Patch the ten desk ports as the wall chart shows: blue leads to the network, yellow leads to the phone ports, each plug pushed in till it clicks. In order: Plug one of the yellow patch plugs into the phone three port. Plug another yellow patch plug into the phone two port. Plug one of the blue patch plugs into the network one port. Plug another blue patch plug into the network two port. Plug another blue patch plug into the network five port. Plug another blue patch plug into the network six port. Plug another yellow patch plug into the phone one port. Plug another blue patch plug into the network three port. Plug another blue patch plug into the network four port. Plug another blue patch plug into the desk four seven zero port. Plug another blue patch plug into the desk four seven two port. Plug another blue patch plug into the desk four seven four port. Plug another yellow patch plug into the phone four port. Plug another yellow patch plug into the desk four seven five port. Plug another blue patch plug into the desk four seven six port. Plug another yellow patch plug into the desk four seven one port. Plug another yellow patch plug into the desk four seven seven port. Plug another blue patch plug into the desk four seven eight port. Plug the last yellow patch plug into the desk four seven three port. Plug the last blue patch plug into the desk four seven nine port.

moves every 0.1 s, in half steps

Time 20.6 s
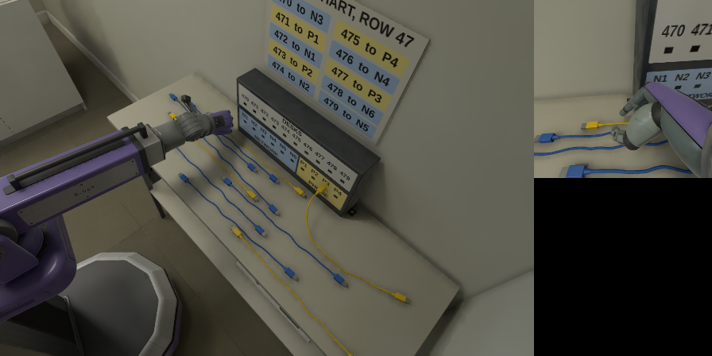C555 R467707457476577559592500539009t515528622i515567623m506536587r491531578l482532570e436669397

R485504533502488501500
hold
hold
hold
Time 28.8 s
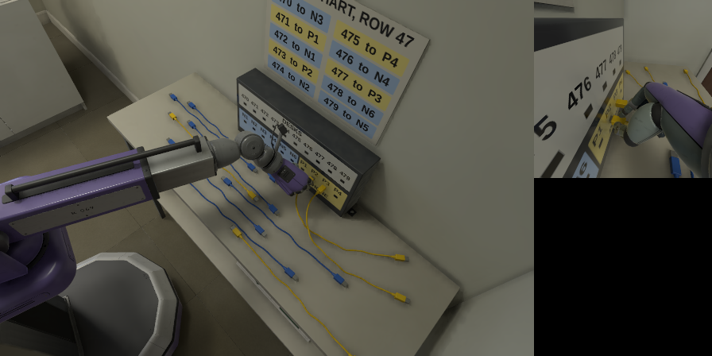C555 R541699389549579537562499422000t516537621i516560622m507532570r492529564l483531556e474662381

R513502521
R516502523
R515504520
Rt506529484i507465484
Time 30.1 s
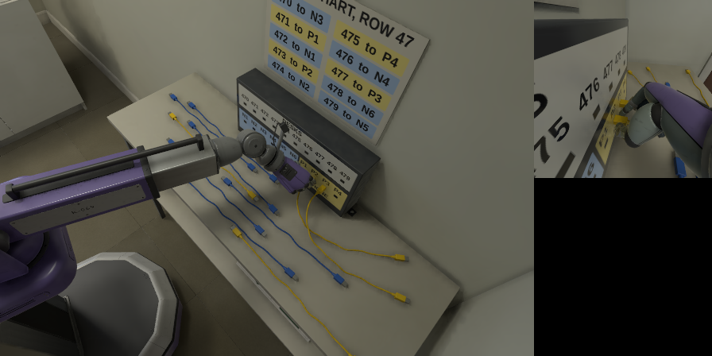C555 R542699391548579538563499422000t512537620i516565622m507532570r492529564l483531556e475662382

Rt499498500i499502500
Rt500491501i499506501m500500504r500500503l500500504
Rt502488501m500501507r500501507l500500505
Rt503492501i500503500m500500509r500501505l500501510
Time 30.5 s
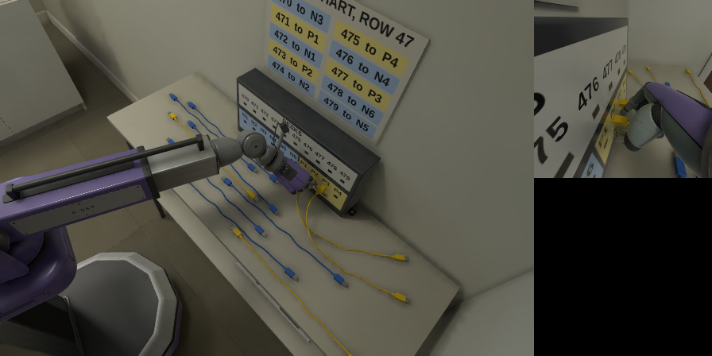C555 R542700391548579538563499422006t512530621i515570623m507532573r492529568l482531559e475662381

Rt503497501i500499500m499503510l500501505
R501498496m499502506r500501503
R501494491t501501501m499503507r499502507l500501507
R490474483500504500500t501503500i501496500l500501506
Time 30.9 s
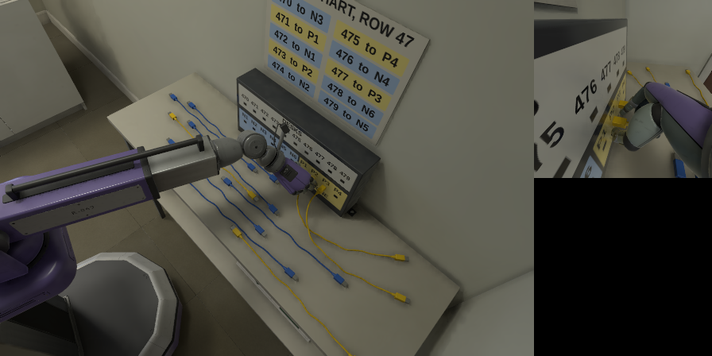C555 R542699390548579538563499422010t515527622i515569623m506535584r491531576l482532568e475662381

R472454476500510500500t501508498i501491499m500501501r500500501l501500503
R453454473501524498500t500501500i500499500m500501501r500500501l500501502
R445470475501538498500
R445496485499548497500
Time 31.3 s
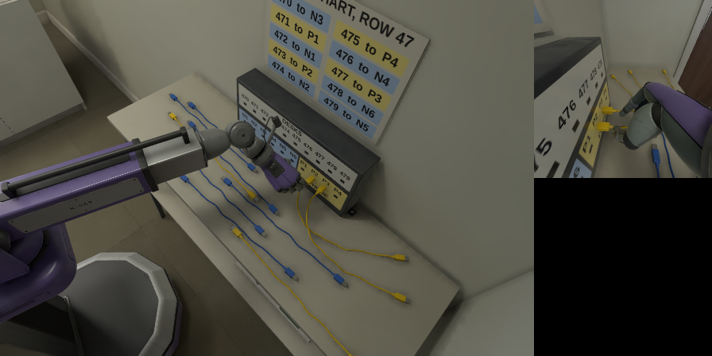C555 R533691384556578528546499411007t515529622i515566623m506536586r491531578l481532570e468655382

R451516494499554497500m500500501
R452528499498558499500
R452530499498558499500
R452530499499558497500
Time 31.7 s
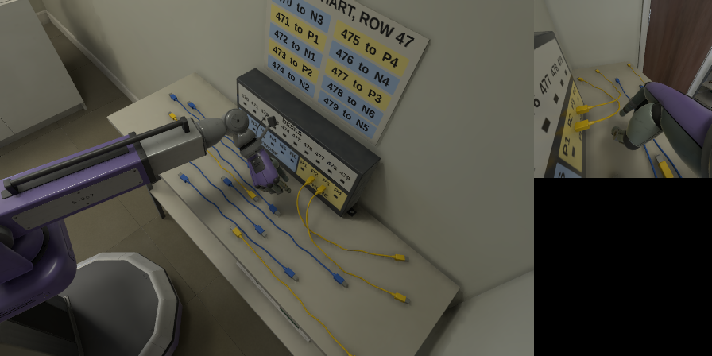C555 R523697383564577503507498400008t515528622i515567623m506536587r491531579l481532570e465660394

R452532499501558498500
R454532500500558500500
R456530501500558500500
R457532502500558500500
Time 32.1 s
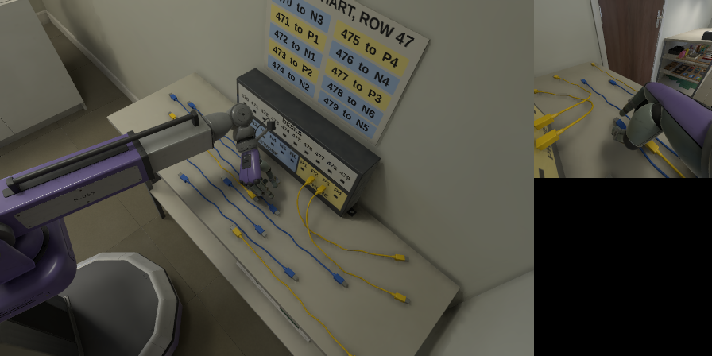C555 R513703382561576477466499406008t515528622i515567623m506536587r491531579l481532571e468665405

R461530500502554501500
R470522499502542501500
R478516500502530501500
R488510499
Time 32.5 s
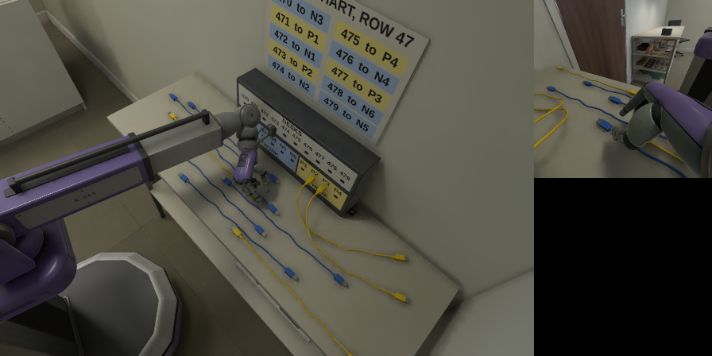C555 R508707381553576463444500417008t515528622i515567623m506536587r491531579l481532571e473669410

R496504499499506502500
hold
hold
R512508486
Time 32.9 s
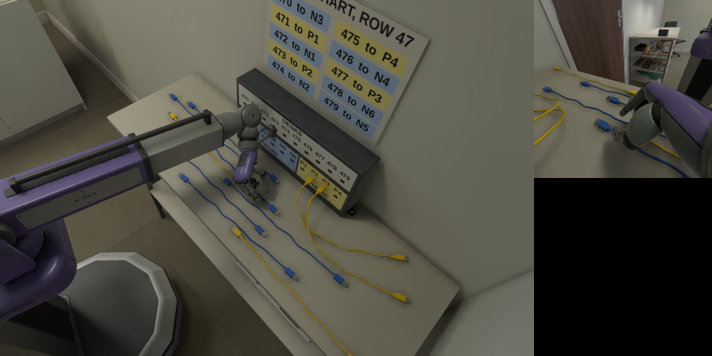C555 R507708381552576462441499419008t515528622i515567623m506536587r491531579l481532571e474670411

R525518474503498499500
R531526473
R527528477t500501500i500499500
R520528485
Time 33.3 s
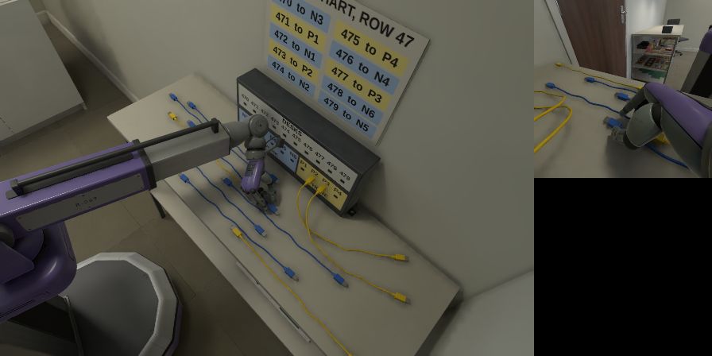C555 R513714377552577463442500419008t515529622i515566623m506536587r491531579l481532571e479674407

R512524489
R504514493i500499500
hold
hold
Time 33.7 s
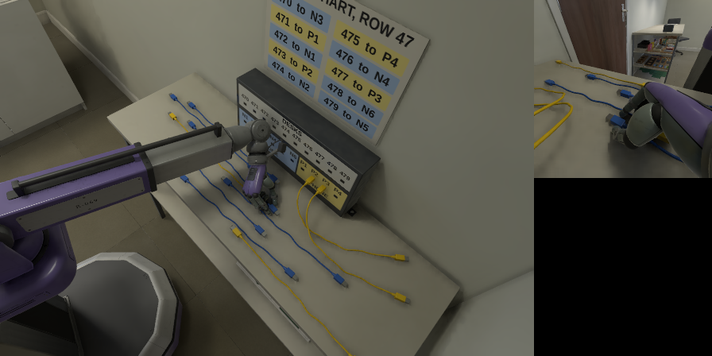C555 R514716376552577463442500418006t515529622i515565623m506536587r491531579l482532570e481677405

Rt500502500i500498500
Rt500505500i501495499
hold
Rt500505500i500498500
Rt500501500i499505501
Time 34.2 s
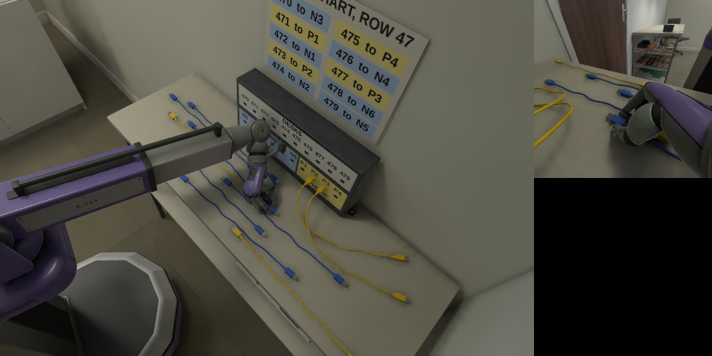C555 R514716376552577463442500418001t515533622i516562622m506536587r491531579l482532570e481677405

Rt500508497i500497499m500499498r500500498l501500499
Rt501515494i502488497m501498496r500499496l501499496
Rt502518493i503482496m501498496l502499496
Rt502513496i502487497m500498496r500499496l502499496
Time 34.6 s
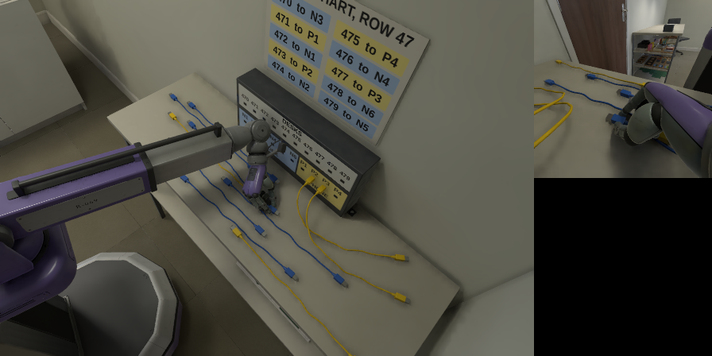C555 R514717376552577463442500418000t515537621i516562622m507534583r491530575l483532567e481677405

Rm500498496r500499496l502500496
Rt502513495m500498496r500499496l501499496
Rm500499496r500499496l501499496
Rt501509497i500494499m500499496r500499496l500499496
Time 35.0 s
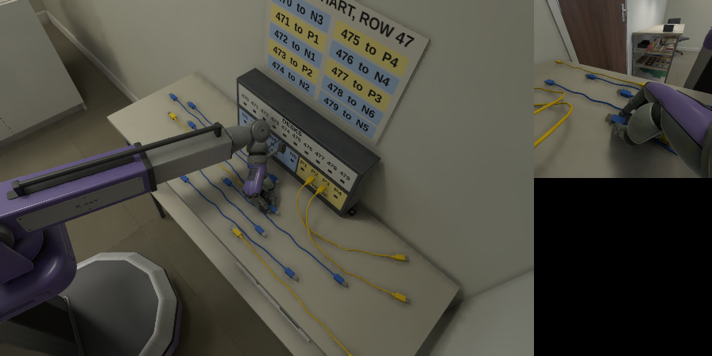C555 R514717376552577463442500418000t515536621i516561622m507532579r491529572l484531562e481677405

Rm500499496r500499496
Ri501494499m500499496r500499496l500500498
Rm500499496r500499496l500501498
R498496499
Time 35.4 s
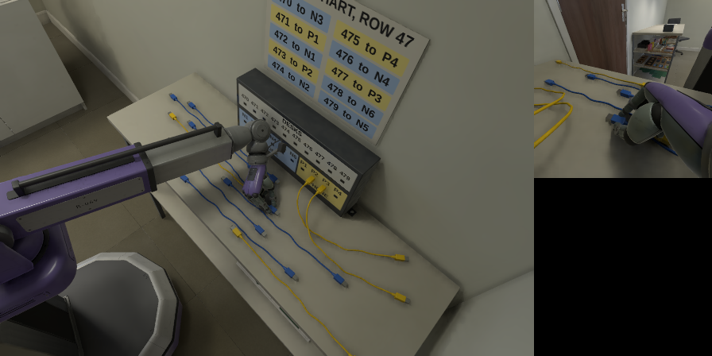C555 R514717376552577463442500418000t515536622i516562622m507531573r492528567l483531558e481677406

R487476505m500500497r500500496
R474456514
R453462533
R437484554500498500500t502510496i501492498m500501498r500501498
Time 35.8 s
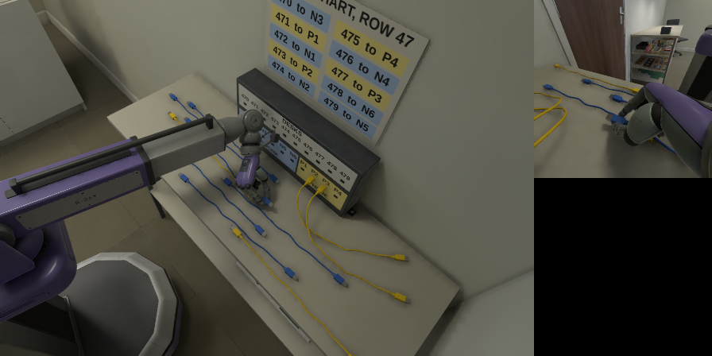C555 R507710381553577463442500418000t515536622i516562622m507532571r492528565l483531557e476672408

R429494573500492500500t502512496i501490498
R430490578502486501500t503513495i502487497r500501498
R441484576502472501500t502515494i502485496
R456480569500456500500t503517493i503483495r500500498
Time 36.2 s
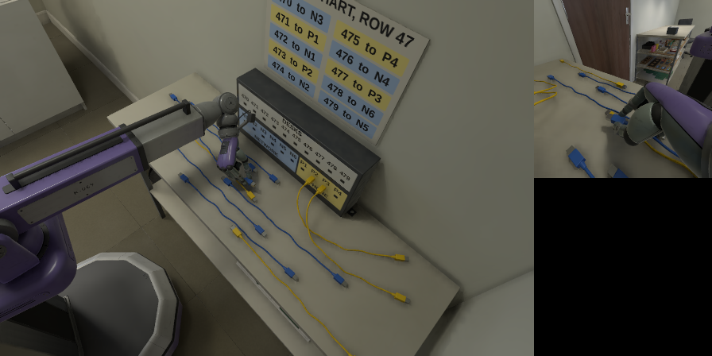C555 R494708397558577472456500410000t515537621i516562622m507532570r492529565l483531557e459670420

R467480562500448500500t502515494i502485496l501500500
R476480556500446500500t502512495i502488497
R477480555502446501500t502515494i502486496
R478480553502446501500t503516493i503483495
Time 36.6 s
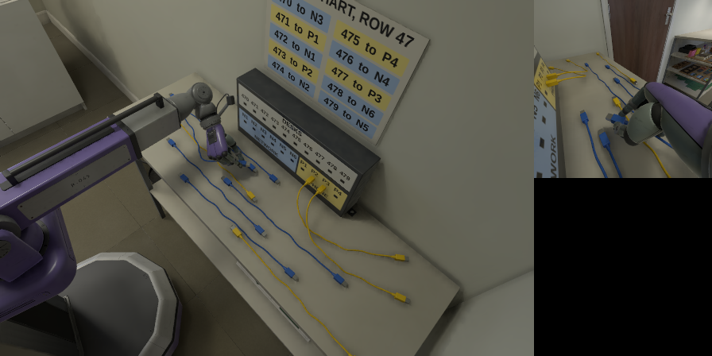C555 R489704411563577496493500400000t515537621i516562622m507532570r492529564l483531556e441667422

R480482551501446498500t503518492i503481494l500500501
R482482551501446498500
R482482551500446500500
R482482551500446500500
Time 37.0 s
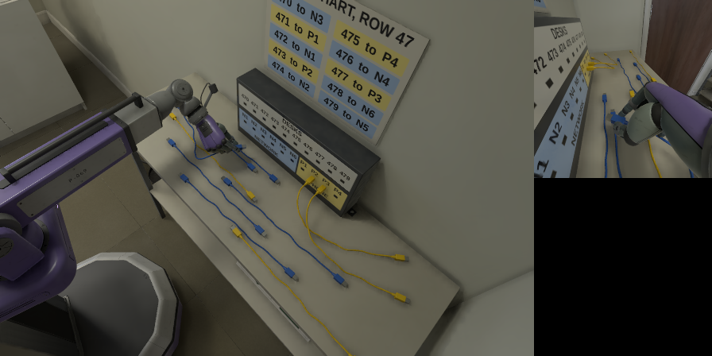C555 R485701423560577520531500405000t516537621i516562622m507532570r492529564l483531556e429664419

R482484551503446499500
R485484550503446499500
R490486551502448501500
R496490553500454500500
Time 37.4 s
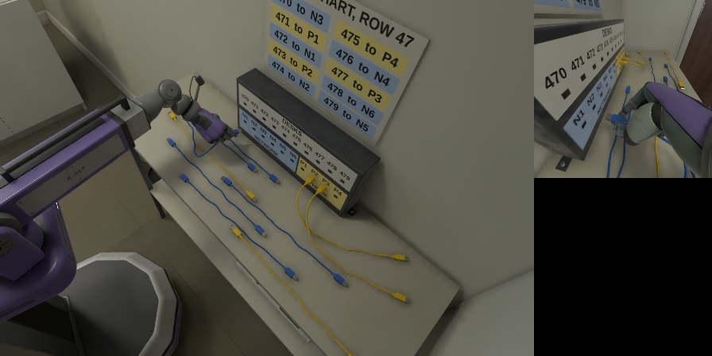C555 R482698435549577540564500423000t516537621i516562622m507532570r492529564l483531556e422661414

R509500544501468498500
R518512534503484499500
R518512517
Rt503515494i502484496
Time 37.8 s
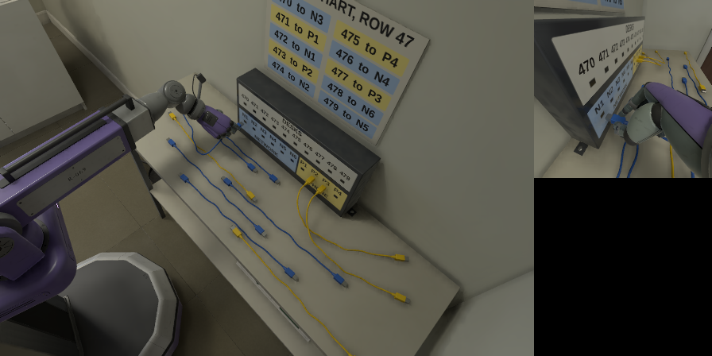C555 R484700442544577546572500430000t516537621i516562622m507532570r492529564l483531556e424662416

Rt503513495i502486497
Rt502507498i501492499l501500500
Ri501494499
hold
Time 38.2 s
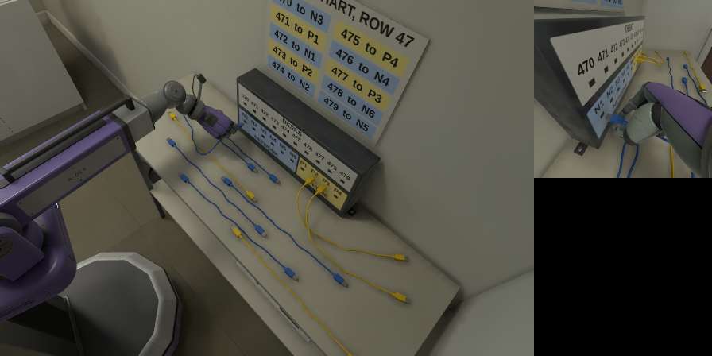C555 R484700442544577546572500430000t516536622i516562622m507532570r492529564l483531556e425663416

R504498501496498502500
R508496506493498503500
R510496507493498503500
R508496506
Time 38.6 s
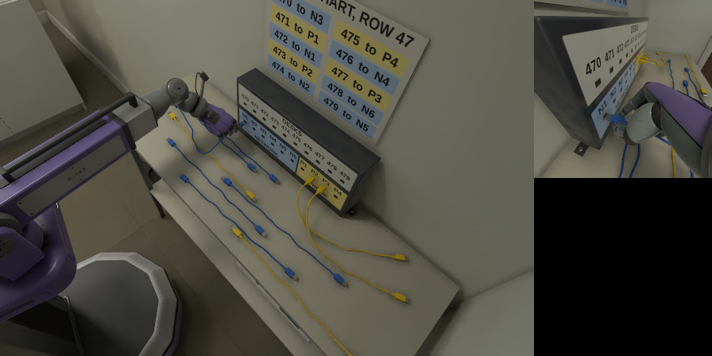C555 R486700443543579543573499431000t516536622i516562622m507532570r492529564l483531556e426662418

R508496506
R508496506
R505498503
R502498501t502510496i501493498l500500501
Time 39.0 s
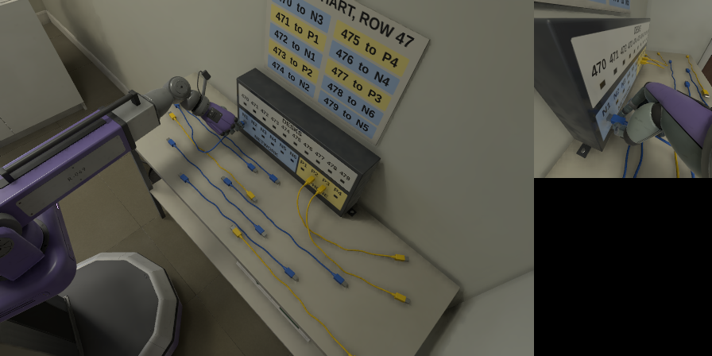C555 R487699444542580543573499431000t516536622i516562622m507532570r492529564l483531556e428661419

Rt503512496i501491498
Rt503513495i502488497
Rt503516493i502483495m500500501
R503500507t504525488i505472490l501500501
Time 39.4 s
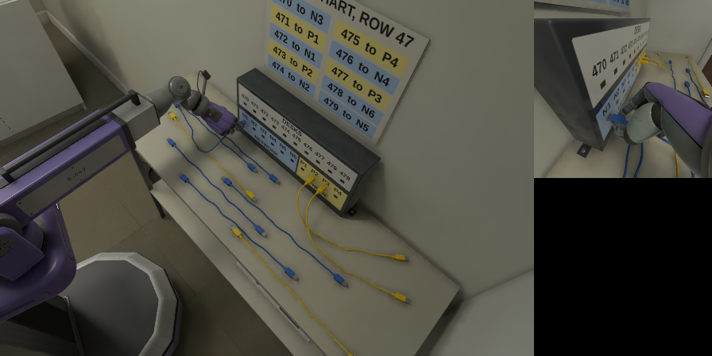C555 R487699444543579543572499431000t516538621i516562622m507532570r492529564l483531556e428661419

R504502512t505529484i506468487
R506502516500500500500t505530484i506467486
R509502518
R513502521m500500499
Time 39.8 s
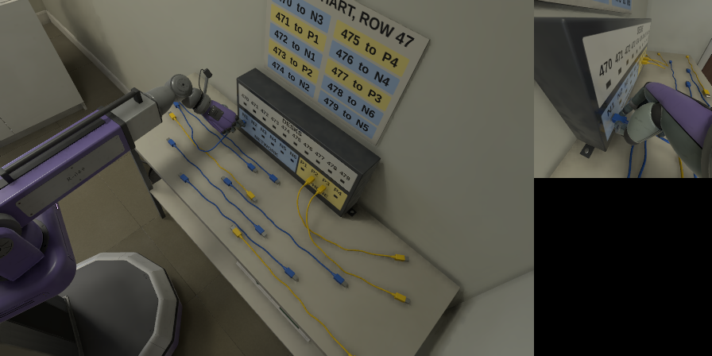C555 R488699446543580542572498431000t515540621i516563622m507532571r492529564l483531556e429662422

R517502521t506528485
R512502518t505529484
R510502517
hold
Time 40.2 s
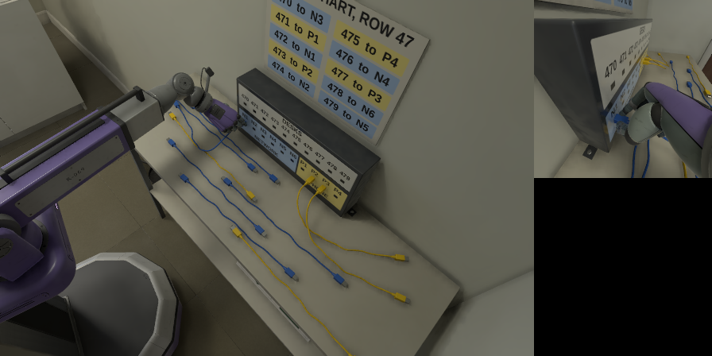C555 R489699447543580542572498430000t511541620i515564623m507532570r492529564l483531556e430661423

hold
R501502503
R496500495t506520490i505474491
R496500495t501507497i501491498r500500499l500500501
